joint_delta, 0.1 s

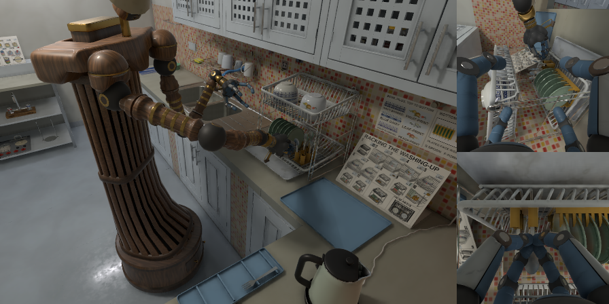R joints 14 79 -114 84 14 -25 36, 821 216 131, 58 62 -53, -26 75 60, 3, tips 0 -12 177, 11 0 176, 0 11 176, -10 0 177. L joints 62 5 -3 135 81 -106 10, 498 411 322, 78 -55 -32, -61 -52 -59, 130, tips 0 75 179, 74 0 179, 0 -75 179, -74 0 179. Torso joints 405. Base. Camera 799 -1179 980, -20 82 -54, 97 24 0

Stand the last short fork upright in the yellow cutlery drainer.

R498502500496503503500499t500501499i499500499m500498499r503500498 L500500500500500500500501t500500500i501500500m500500500r499500500 B500500500
